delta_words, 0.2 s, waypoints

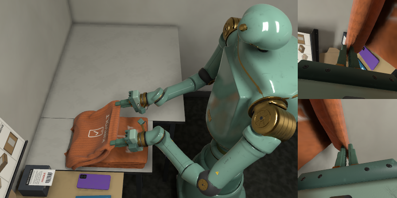R -130 1069 886, -95 32 2, -32 -95 1, 7. L -135 1071 662, -95 32 1, 32 95 -1, 7. Base. Camera 1255, 1 76 65, 100 -2 0

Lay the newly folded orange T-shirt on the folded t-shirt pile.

R right 15 down 16 tipright 1 close 1 L right 15 down 16 near 1 tipaway 0 close 3 B500500500
